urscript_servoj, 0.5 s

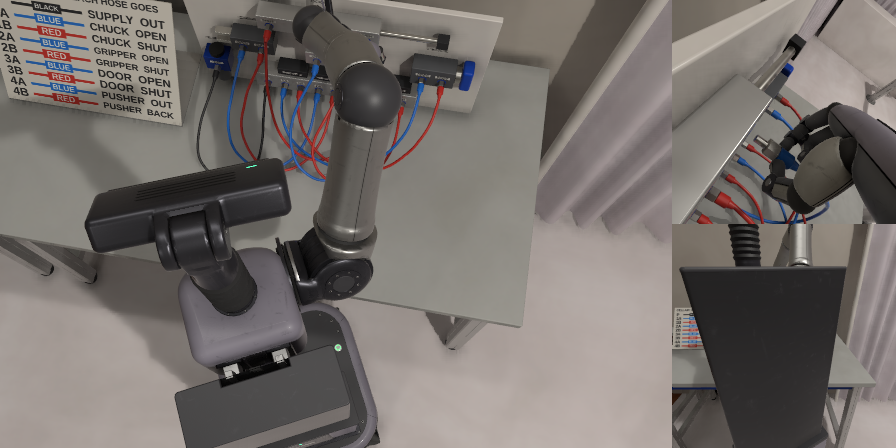R joints 153 20 0 105 120 62 -25, 470 -335 1070, 31 -3 -95, -51 -85 -14, 3, tips 13 28 90, 15 48 92, 5 38 53, -9 36 47. Torso joints 827. Base. Camera -205 -97 2281, 29 -7 -95, -29 -96 -2
servoj([2.6654, 0.3437, -0.0060, 1.8309, 2.0931, 1.0795, -0.4349])
rq_move(247)
set_thumb([0.013, 0.028, 0.090])
set_index([0.015, 0.048, 0.092])
set_middle([0.005, 0.038, 0.053])
set_ring([-0.009, 0.036, 0.047])
set_torso([0.827])
set_base([0.000, 0.000, 0.0000])

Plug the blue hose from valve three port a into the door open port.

servoj([2.6477, 0.3503, -0.0028, 1.7942, 2.0950, 1.0884, -0.4551])
rq_move(255)
set_thumb([0.014, 0.035, 0.088])
set_index([0.016, 0.042, 0.090])
set_middle([0.005, 0.037, 0.053])
set_ring([-0.009, 0.036, 0.048])
set_base([0.000, 0.000, 0.0002])
